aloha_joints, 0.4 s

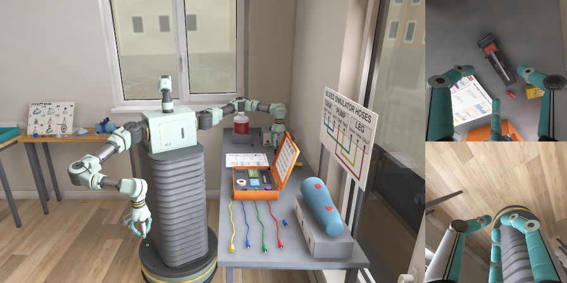R joints 69 56 -84 109 -136 100 22, 446 -302 -16, 0 0 -100, -100 -1 0, 21, tips 0 -18 147, 16 9 147, -16 10 147. L joints 82 118 -88 84 -118 103 -4, 115 735 103, 0 0 -100, 47 88 0, 85, tips 0 51 147, 44 -26 146, -44 -25 146. Torso joints 293. Base. Camera 1556 -477 828, -84 41 -35, 45 89 -3
[1.427, 2.052, -1.527, 1.460, -2.056, 1.799, -0.072, 0.60, 0.000, 0.051, 0.147, 0.044, -0.026, 0.146, -0.044, -0.025, 0.146, 1.209, 0.985, -1.459, 1.903, -2.365, 1.749, 0.377, 0.15, 0.000, -0.018, 0.147, 0.016, 0.009, 0.147, -0.016, 0.010, 0.147, 0.293, 0.000, 0.000, 0.000]

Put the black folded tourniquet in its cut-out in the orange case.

[1.557, 2.036, -1.758, 1.435, -2.027, 1.637, -0.012, 0.60, 0.000, 0.051, 0.147, 0.044, -0.026, 0.146, -0.043, -0.025, 0.146, 1.211, 0.985, -1.459, 1.904, -2.364, 1.752, 0.376, 0.15, 0.000, -0.018, 0.147, 0.016, 0.009, 0.147, -0.016, 0.010, 0.147, 0.291, 0.000, 0.000, -0.001]
